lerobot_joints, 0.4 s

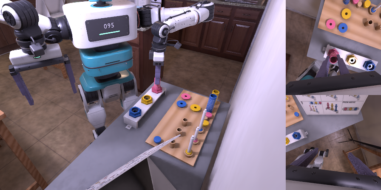R joints -27 127 40 111 -57 85 -139, 392 -299 247, 0 0 -100, 0 -100 0, 128. L joints 103 51 -100 136 96 -84 141, 310 176 113, 1 0 -100, 85 -53 1, 30. Torso joints 379. Base. Camera 960 -245 626, -69 36 -62, 46 89 0
{"right_j1.pos": -27.2, "right_j2.pos": 127.1, "right_j3.pos": 40.0, "right_j4.pos": 110.8, "right_j5.pos": -57.2, "right_j6.pos": 84.7, "right_j7.pos": -139.5, "right_grip.pos": 100, "left_j1.pos": 103.3, "left_j2.pos": 51.4, "left_j3.pos": -100.0, "left_j4.pos": 135.8, "left_j5.pos": 95.6, "left_j6.pos": -84.3, "left_j7.pos": 141.1, "left_grip.pos": 24, "t1.pos": 379.3, "forward.pos": 0.0, "left.pos": 0.0, "turn_left.pos": 0.0}

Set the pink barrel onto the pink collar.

{"right_j1.pos": -27.2, "right_j2.pos": 127.1, "right_j3.pos": 40.0, "right_j4.pos": 110.8, "right_j5.pos": -57.2, "right_j6.pos": 84.7, "right_j7.pos": -139.5, "right_grip.pos": 100, "left_j1.pos": 101.8, "left_j2.pos": 51.8, "left_j3.pos": -99.1, "left_j4.pos": 135.8, "left_j5.pos": 95.0, "left_j6.pos": -84.6, "left_j7.pos": 91.4, "left_grip.pos": 0, "t1.pos": 379.9, "forward.pos": -0.1, "left.pos": 0.0, "turn_left.pos": 0.0}
